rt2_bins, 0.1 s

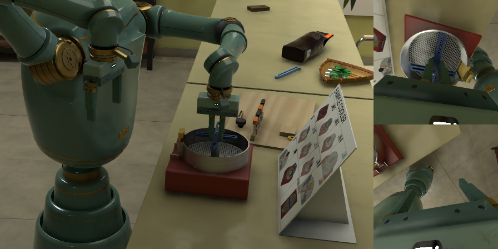R 280 -338 310, 0 0 -100, 0 -100 0, 110. L 464 -45 147, 0 0 -100, -97 -25 0, 14. Base. Camera 958 -1521 897, -33 84 -42, 92 39 5

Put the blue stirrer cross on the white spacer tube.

0 128 128 128 128 128 128 0 128 128 128 128 128 128 255 128 128 128
